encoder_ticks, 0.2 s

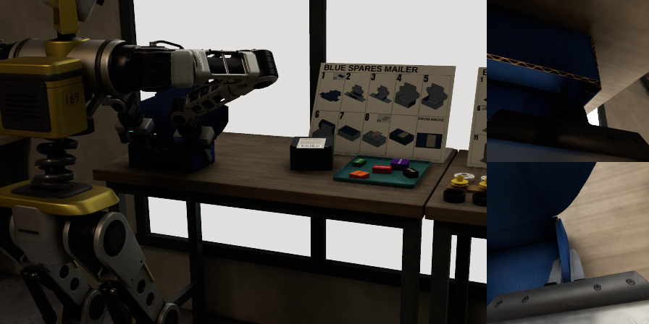R joints 85 31 -116 110 33 -67 102, 484 -103 27, 61 0 -79, 1 -100 0, 9. L joints 83 32 -110 106 44 -67 -89, 488 107 28, 50 0 -86, -2 100 0, 10. Torso joints 379. Base. Camera -1204 -1031 541, 87 41 -27, 42 -91 -3
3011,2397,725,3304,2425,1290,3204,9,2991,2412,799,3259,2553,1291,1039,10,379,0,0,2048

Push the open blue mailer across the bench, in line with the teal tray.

3011,2399,724,3304,2419,1292,3205,0,2993,2408,800,3255,2562,1286,1036,0,378,0,0,2048
